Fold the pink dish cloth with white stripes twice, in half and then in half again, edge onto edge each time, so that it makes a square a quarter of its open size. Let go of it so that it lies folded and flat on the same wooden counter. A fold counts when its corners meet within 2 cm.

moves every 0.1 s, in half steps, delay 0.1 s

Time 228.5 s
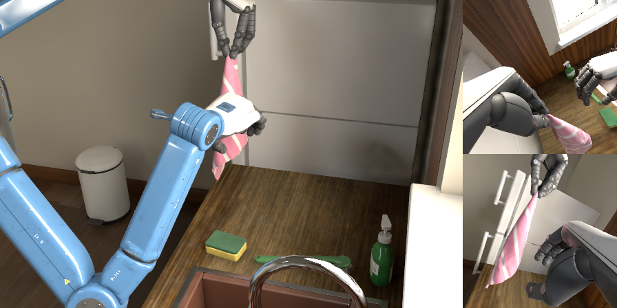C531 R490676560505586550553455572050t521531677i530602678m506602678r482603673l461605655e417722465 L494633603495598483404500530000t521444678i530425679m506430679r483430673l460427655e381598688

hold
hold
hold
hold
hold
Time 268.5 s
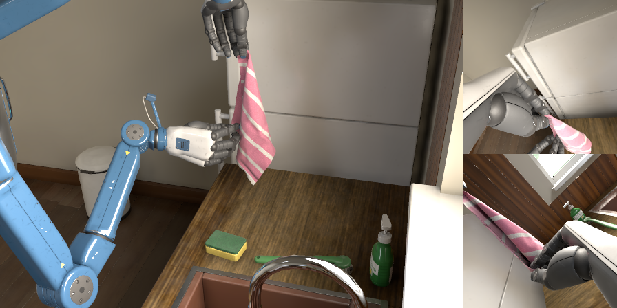C531 R491696608574517565566500425000t520557678i531573679m505571677r482570673l461573655e387746504 L501633604517598503513500401000t520443678i530425679m506430679r483430673l460427655e398584631

hold
hold
hold
hold
hold
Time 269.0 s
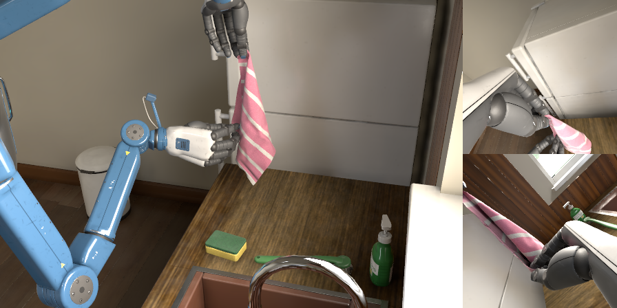C531 R491696608574517565566500425000t520557678i531573679m505571677r482570673l461573655e387746504 L501633604517598503513500401000t520443678i530425679m506430679r483430673l460427655e398584631

hold
hold
hold
hold
hold
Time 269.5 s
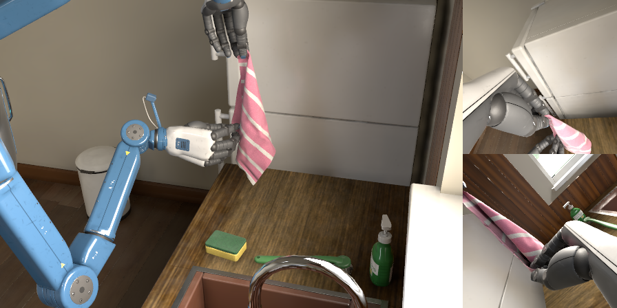C531 R491696608574517565566500425000t520557678i531573679m505571677r482570673l461573655e387746504 L501633604517598503513500401000t520443678i530425679m506430679r483430673l460427655e398584631

hold
hold
hold
hold
hold
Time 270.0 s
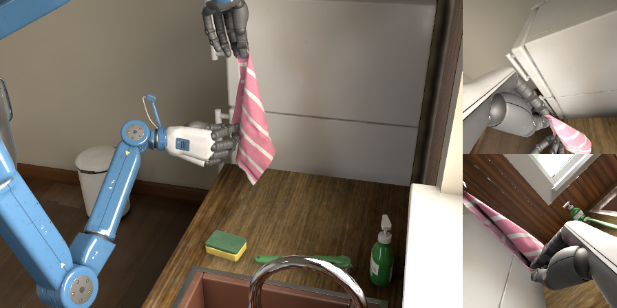C531 R491696608574517565566500425000t520557678i531573679m505571677r482570673l461573655e387746504 L501633604517598503513500401000t520443678i530425679m506430679r483430673l460427655e398584631

hold
hold
hold
hold
hold
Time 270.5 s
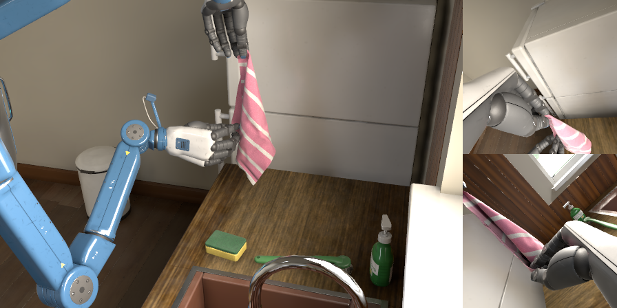C531 R491696608574517565566500425000t520557678i531573679m505571677r482570673l461573655e387746504 L501633604517598503513500401000t520443678i530425679m506430679r483430673l460427655e398584631

hold
hold
hold
hold
hold
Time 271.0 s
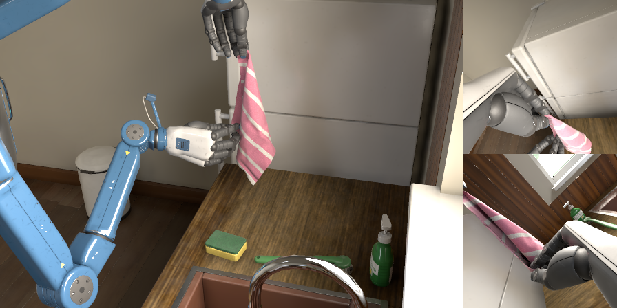C531 R491696608574517565566500425000t520557678i531573679m505571677r482570673l461573655e387746504 L501633604517598503513500401000t520443678i530425679m506430679r483430673l460427655e398584631

hold
hold
hold
hold
hold
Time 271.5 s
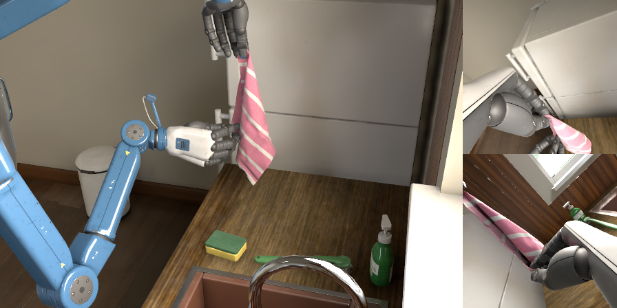C531 R491696608574517565566500425000t520557678i531573679m505571677r482570673l461573655e387746504 L501633604517598503513500401000t520443678i530425679m506430679r483430673l460427655e398584631

hold
hold
hold
hold
hold
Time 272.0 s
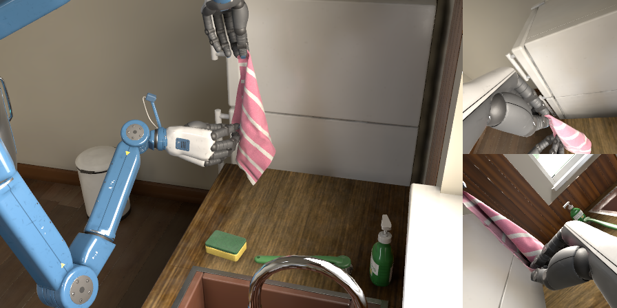C531 R491696608574517565566500425000t520557678i531573679m505571677r482570673l461573655e387746504 L501633604517598503513500401000t520443678i530425679m506430679r483430673l460427655e398584631

hold
hold
hold
hold
hold
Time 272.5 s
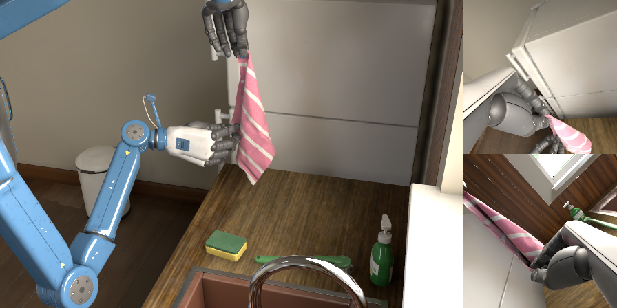C531 R491696608574517565566500425000t520557678i531573679m505571677r482570673l461573655e387746504 L501633604517598503513500401000t520443678i530425679m506430679r483430673l460427655e398584631

hold
hold
hold
hold
hold
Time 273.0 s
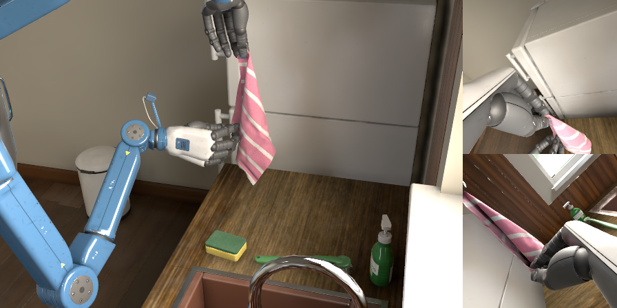C531 R491696608574517565566500425000t520557678i531573679m505571677r482570673l461573655e387746504 L501633604517598503513500401000t520443678i530425679m506430679r483430673l460427655e398584631

hold
hold
hold
hold
hold
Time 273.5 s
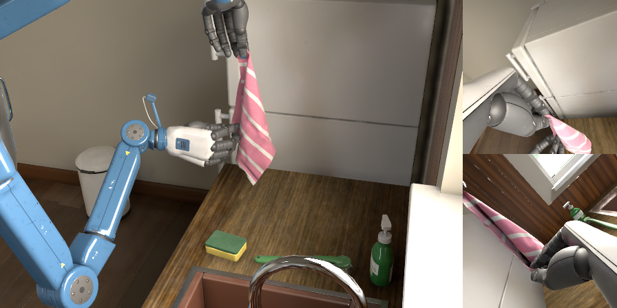C531 R491696608574517565566500425000t520557678i531573679m505571677r482570673l461573655e387746504 L501633604517598503513500401000t520443678i530425679m506430679r483430673l460427655e398584631

hold
hold
hold
hold
hold
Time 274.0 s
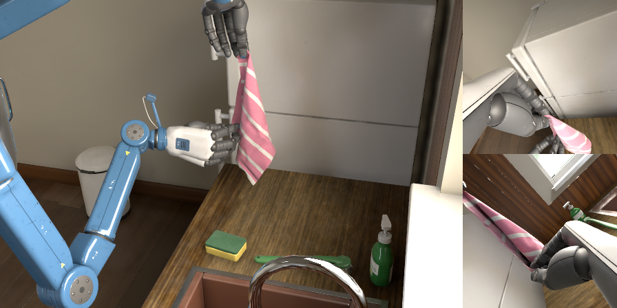C531 R491696608574517565566500425000t520557678i531573679m505571677r482570673l461573655e387746504 L501633604517598503513500401000t520443678i530425679m506430679r483430673l460427655e398584631

hold
hold
hold
hold
hold
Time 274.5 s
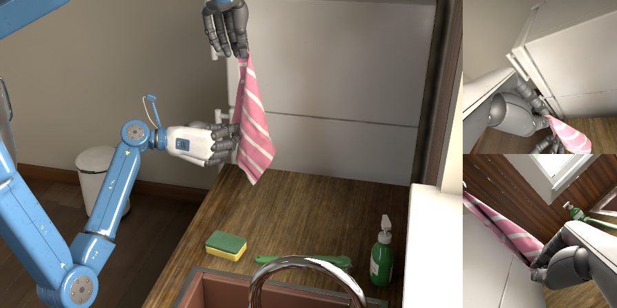C531 R491696608574517565566500425000t520557678i531573679m505571677r482570673l461573655e387746504 L501633604517598503513500401000t520443678i530425679m506430679r483430673l460427655e398584631

hold
hold
hold
hold
hold
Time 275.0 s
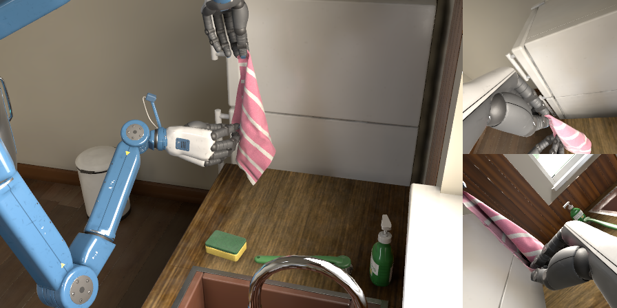C531 R491696608574517565566500425000t520557678i531573679m505571677r482570673l461573655e387746504 L501633604517598503513500401000t520443678i530425679m506430679r483430673l460427655e398584631

hold
hold
hold
hold
hold
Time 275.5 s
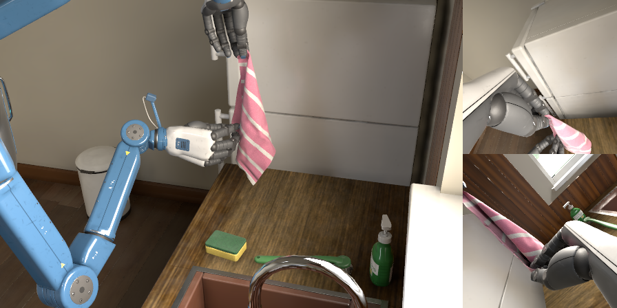C531 R491696608574517565566500425000t520557678i531573679m505571677r482570673l461573655e387746504 L501633604517598503513500401000t520443678i530425679m506430679r483430673l460427655e398584631

hold
hold
hold
hold
hold
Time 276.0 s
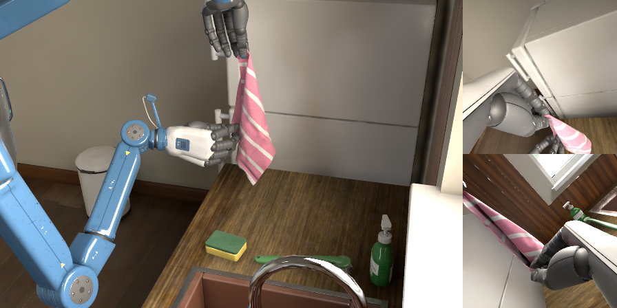C531 R491696608574517565566500425000t520557678i531573679m505571677r482570673l461573655e387746504 L501633604517598503513500401000t520443678i530425679m506430679r483430673l460427655e398584631

hold
hold
hold
hold
hold
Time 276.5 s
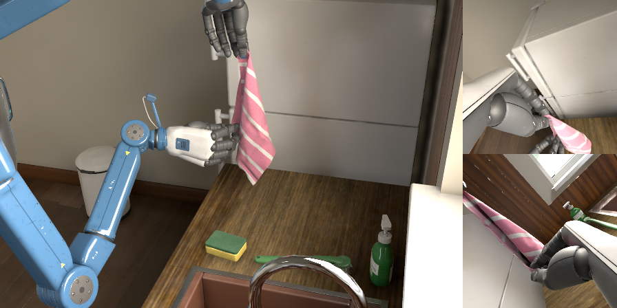C531 R491696608574517565566500425000t520557678i531573679m505571677r482570673l461573655e387746504 L501633604517598503513500401000t520443678i530425679m506430679r483430673l460427655e398584631

hold
hold
hold
hold
hold
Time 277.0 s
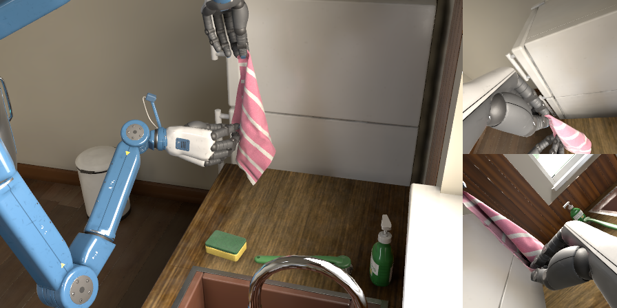C531 R491696608574517565566500425000t520557678i531573679m505571677r482570673l461573655e387746504 L501633604517598503513500401000t520443678i530425679m506430679r483430673l460427655e398584631

hold
hold
hold
hold
hold
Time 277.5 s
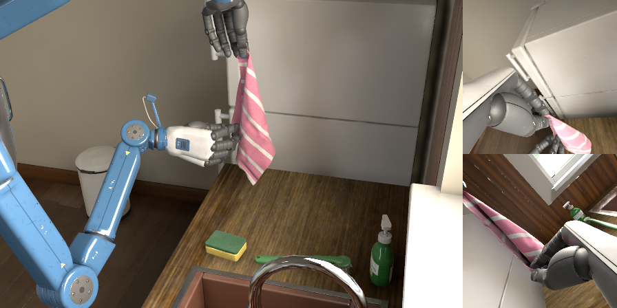C531 R491696608574517565566500425000t520557678i531573679m505571677r482570673l461573655e387746504 L501633604517598503513500401000t520443678i530425679m506430679r483430673l460427655e398584631

hold
hold
hold
hold
hold
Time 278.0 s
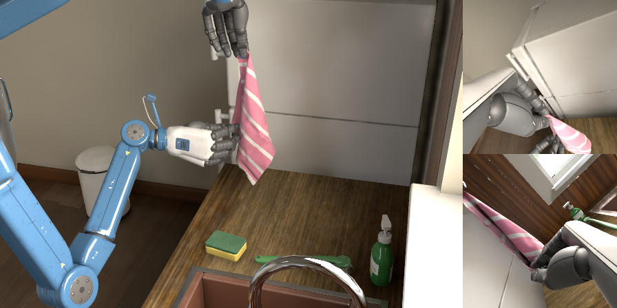C531 R491696608574517565566500425000t520557678i531573679m505571677r482570673l461573655e387746504 L501633604517598503513500401000t520443678i530425679m506430679r483430673l460427655e398584631

hold
hold
hold
hold
hold
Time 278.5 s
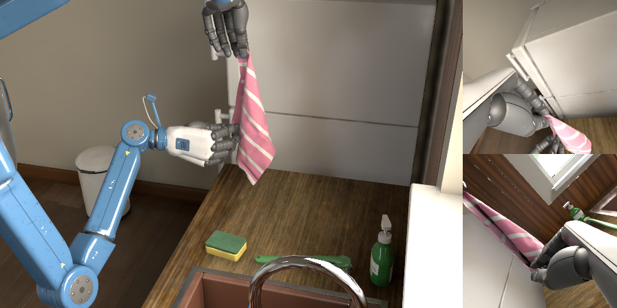C531 R491696608574517565566500425000t520557678i531573679m505571677r482570673l461573655e387746504 L501633604517598503513500401000t520443678i530425679m506430679r483430673l460427655e398584631

hold
hold
hold
hold
hold
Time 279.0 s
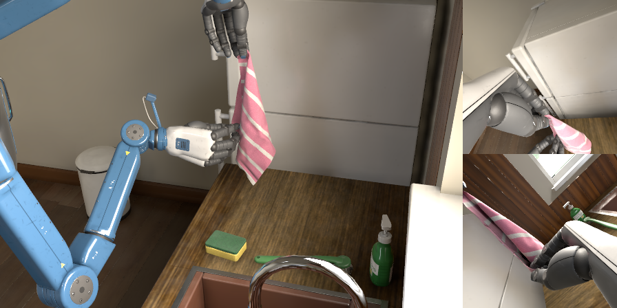C531 R491696608574517565566500425000t520557678i531573679m505571677r482570673l461573655e387746504 L501633604517598503513500401000t520443678i530425679m506430679r483430673l460427655e398584631

hold
hold
hold
R496496498498500500500
R494496497498498502500 L496498504498504500500
